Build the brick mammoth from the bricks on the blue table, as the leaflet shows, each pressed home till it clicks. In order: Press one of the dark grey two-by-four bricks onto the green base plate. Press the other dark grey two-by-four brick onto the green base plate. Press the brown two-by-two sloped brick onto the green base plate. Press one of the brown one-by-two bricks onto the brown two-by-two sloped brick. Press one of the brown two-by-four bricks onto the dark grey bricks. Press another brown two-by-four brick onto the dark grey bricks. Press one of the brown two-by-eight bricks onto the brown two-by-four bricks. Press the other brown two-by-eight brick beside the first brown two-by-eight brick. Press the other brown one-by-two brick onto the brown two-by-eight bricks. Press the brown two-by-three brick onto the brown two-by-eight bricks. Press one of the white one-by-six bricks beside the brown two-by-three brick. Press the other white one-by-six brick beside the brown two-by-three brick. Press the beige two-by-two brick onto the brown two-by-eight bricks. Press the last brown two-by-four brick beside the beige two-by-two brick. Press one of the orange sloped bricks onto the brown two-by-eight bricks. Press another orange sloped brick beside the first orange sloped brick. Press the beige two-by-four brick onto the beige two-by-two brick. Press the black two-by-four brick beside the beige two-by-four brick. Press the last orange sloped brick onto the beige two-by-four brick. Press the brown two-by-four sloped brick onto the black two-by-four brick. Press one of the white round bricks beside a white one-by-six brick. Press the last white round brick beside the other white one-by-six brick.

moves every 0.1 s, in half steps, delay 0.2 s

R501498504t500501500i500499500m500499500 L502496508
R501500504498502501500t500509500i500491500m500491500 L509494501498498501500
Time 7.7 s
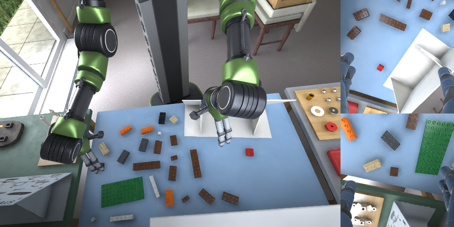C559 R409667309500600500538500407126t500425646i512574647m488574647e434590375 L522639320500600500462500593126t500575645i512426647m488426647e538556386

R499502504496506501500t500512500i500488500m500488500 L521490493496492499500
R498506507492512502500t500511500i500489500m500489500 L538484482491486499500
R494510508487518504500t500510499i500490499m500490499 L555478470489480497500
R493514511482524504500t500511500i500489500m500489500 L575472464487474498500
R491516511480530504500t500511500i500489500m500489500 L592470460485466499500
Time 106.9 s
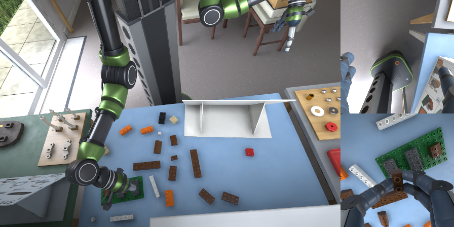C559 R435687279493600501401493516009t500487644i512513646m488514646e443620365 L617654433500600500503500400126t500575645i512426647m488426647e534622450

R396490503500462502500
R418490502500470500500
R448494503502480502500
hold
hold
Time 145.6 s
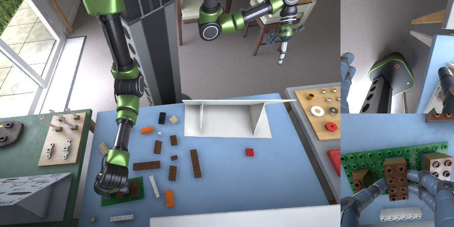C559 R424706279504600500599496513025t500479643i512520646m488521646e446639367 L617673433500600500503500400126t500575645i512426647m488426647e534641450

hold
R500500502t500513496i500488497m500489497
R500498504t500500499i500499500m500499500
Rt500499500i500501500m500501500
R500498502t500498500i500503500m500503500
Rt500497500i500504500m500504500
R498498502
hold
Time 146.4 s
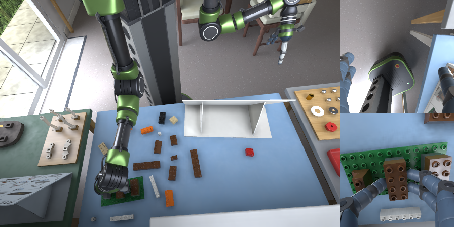C559 R425706279505600500599495513031t500476644i512523647m488523646e446639367 L617673433500600500503500400126t500575645i512426647m488426647e534641450

Rt500499501i500503500m500503500
R500498502t500498501i500503500
R500490502t500498501e500490500 L498490502e500490500
R500474502t500498501e500476500 L498476502e500476500
R500456500m500501500e500460500 L500456502e502460500
R498440500e500450500 L500440502e504450500
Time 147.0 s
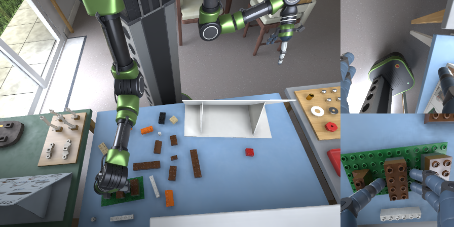C559 R424705280505600500599495513038t500472645i512527647m488527646e446639367 L617673433500600500503500400126t500575645i512426647m488426647e534641450

R498432502e500446500 L500432502e504446500
R498436502e500444500 L498438502e502444500
R500442502e500444500 L498442502e500444500
R500444502e500444500 L498444502e500444500
R500444500e500444500 L500446502e500444500
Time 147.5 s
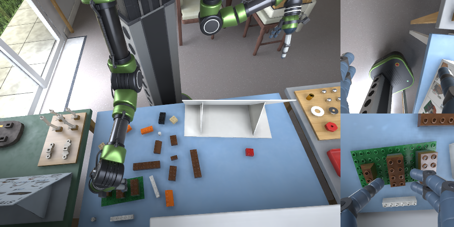C559 R424695280505600500599495513041t500471645i512528647m488528646e446630368 L617662433500600500503500400126t500575645i512426647m488426647e534632450

R500452500e500444498 L500454502e498444500
L500470502
hold
R498494502
hold
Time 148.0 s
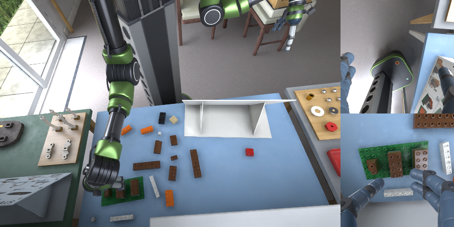C559 R425685279505600500599495513041t500471645i512528647m488528646e446620367 L617653433500600500503500400126t500575645i512426647m488426647e534621450

hold
hold
R506498506498514500500t500497500i500504500m500503500
R515498511498528500500t500493500i500507500m500507500
R523498513496542500500m500506500
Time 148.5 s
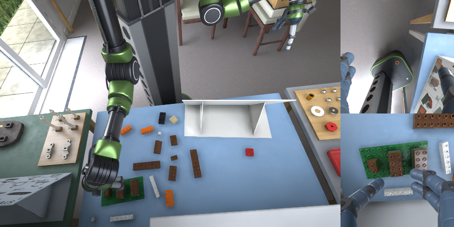C559 R424684279505600500599495513041t500471645i512528647m488528646e446619367 L617652433500600500503500400126t500575645i512426647m488426647e534620450

R525500515496548500500
R525500513494550500500
R525500513494550500500
R527500513492550498500
R527502513492550498500
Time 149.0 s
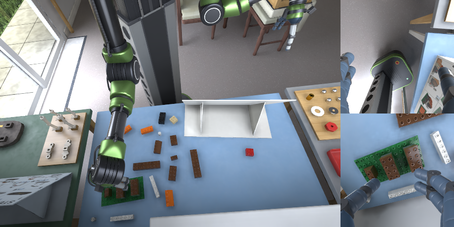C559 R429684282504600496599496485054t500464645i512535647m488534646e447619367 L617652433500600500503500400126t500575645i512426647m488426647e534620450

R527502513490550499500
R527500511488548497500
R527500511486548497500
R527500513486548495500
R527500513486548495500
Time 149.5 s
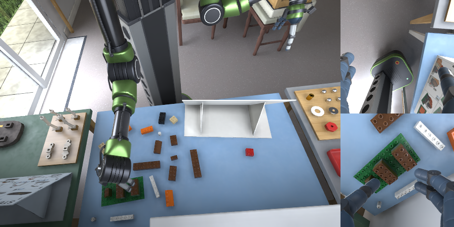C559 R434685283502599488588492453054t500464645i512535647m488534646e448619368 L617652433500600500503500400126t500575645i512426647m488426647e534620450

R527500513486548493500
R527502513485548491500
R525502513485548489500
R525500513485548489500
R525500513485546487500
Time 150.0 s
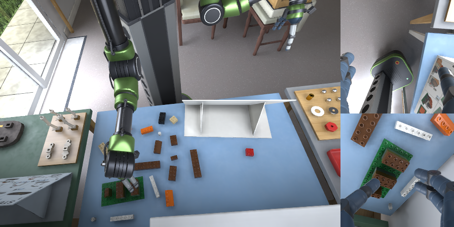C559 R440685285500597477568483429054t500464645i512535647m488534646e448619371 L617652433500600500503500400126t500575645i512426647m488426647e534620450

R527500513487546487500
R527500513489546485500
R527500513491548484500
R527500515493548482500
R529500515495548480500
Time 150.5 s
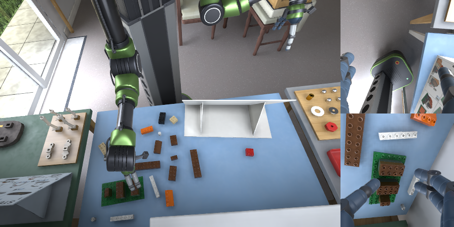C559 R444685287500595469543472414054t500464645i512535647m488534646e448620375 L617652433500600500503500400126t500575645i512426647m488426647e534620450

R531500516495546480500
R533500516497546480500
R533500516499546480500
R537500514503546480500
R539502516507546480500
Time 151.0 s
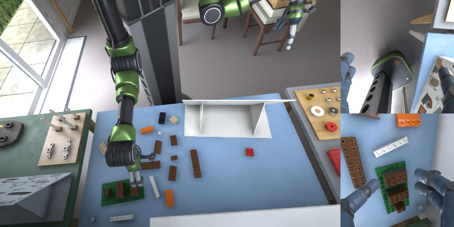C559 R451686290500594465507465407054t500464645i512535647m488534646e448620379 L617652433500600500503500400126t500575645i512426647m488426647e534620450

R545502518509546480500
R549504519509546480500
R555504523511546479500
R559506527513544481500
R564508529517544481500
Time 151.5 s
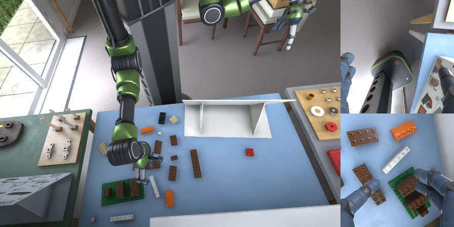C559 R459686292502595468476469408054t500464645i512535647m488534646e448620380 L617652433500600500503500400126t500575645i512426647m488426647e534620450

R568508528519544485500
R567508527519544487500
R567508523519546489500
R565508525519546489500
R565506527520546491500
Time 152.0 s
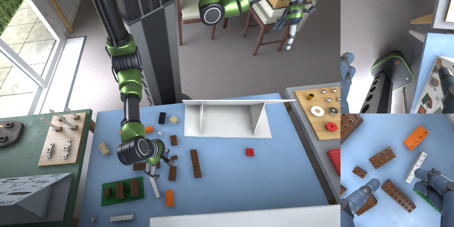C559 R473688298503598479443484419054t500464645i512535647m488535646e448620380 L617652433500600500503500400126t500575645i512426647m488426647e534620450

R565506527518546493500
R567508524518548495500
R567510526516548495500
R569510526514548497500
R570510528512548497500
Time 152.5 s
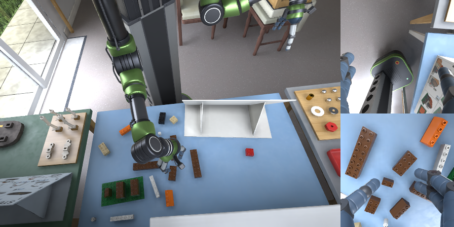C559 R485689302503599489422495437054t500464645i512535647m488535646e449620380 L617652433500600500503500400126t500575645i512426647m488426647e534620450

R570510528510550499500
R568512530508550500500
R568518530506550500500
R561530527504544500500
R551540521504536500500
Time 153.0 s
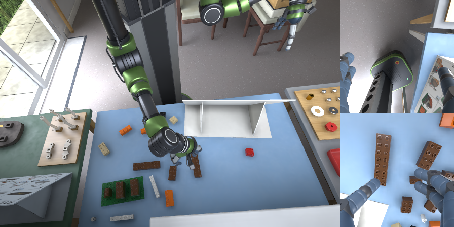C559 R498692308501600497406500467054t500464645i512535647m488535646e448620382 L617652433500600500503500400126t500575645i512426647m488426647e534620450

R535548516502526500500
R520548509
R508544506
R502536502
R498524500
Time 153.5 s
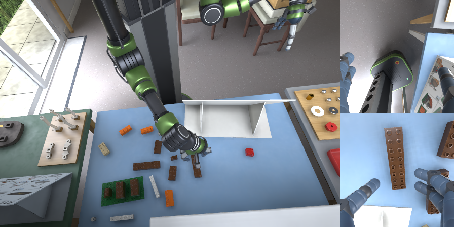C559 R508700312499600500401499490054t500464645i512535647m488535646e449620382 L618652433500600500503500400126t500575645i512426647m488426647e534620450

hold
hold
hold
hold
R498502502
R498506500502500500500
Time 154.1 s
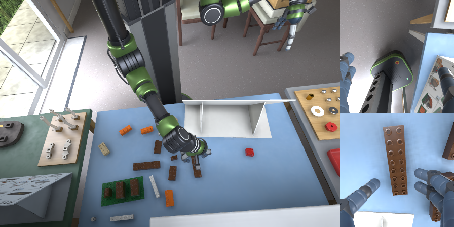C559 R508704312500600499400500490054t500464645i512535647m488535646e449620381 L617652433500600500503500400126t500575645i512426647m488426647e534620450

R498508500
R498512498502500498500
R498514500
R498514500
R498514500
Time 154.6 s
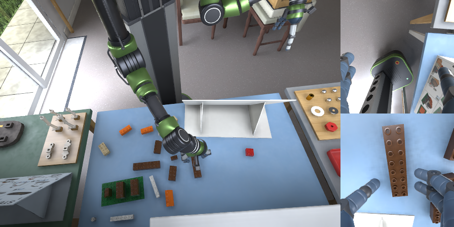C559 R508706312500600500400500490054t500464645i512535647m488535646e450620380 L617652433500600500503500400126t500575645i512426647m488426647e534620450

R500514500
R500514500
R498516500
R496516500
R496514500
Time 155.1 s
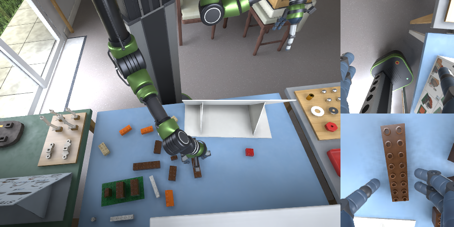C559 R508709311500600500400500490054t500464645i512535647m488535646e451620379 L617652433500600500503500400126t500575645i512426647m488426647e534620450

R498512502
R498508502
hold
hold
hold
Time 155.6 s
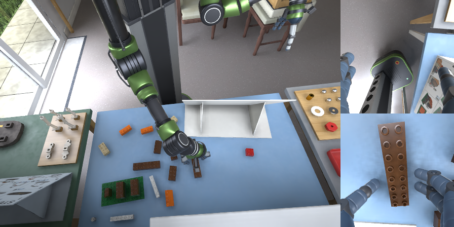C559 R508712311500600500400500490054t500464645i512535647m488535646e451620378 L617652433500600500503500400126t500575645i512426647m488426647e534620450

Rt500503500i500497500m500497500
Rt500505500i500495500m500495500
Ri500495500
Rt500505500i500495500m500495500
Rt500505500i500495500m500495500
Rt500505500i500495500m500495500
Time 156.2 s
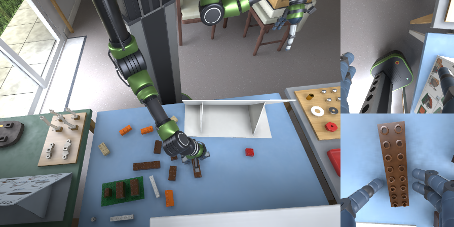C559 R508712311500600500400500490045t500468645i512531647m488530646e451620378 L617652433500600500503500400126t500575645i512426647m488426647e534620450

Rt500505500i500495500m500495500
Rt500505500i500495500m500495500
Rt500505500i500495500m500495500
Rt500505500i500495500m500495500
Rt500501500i500498500m500500501
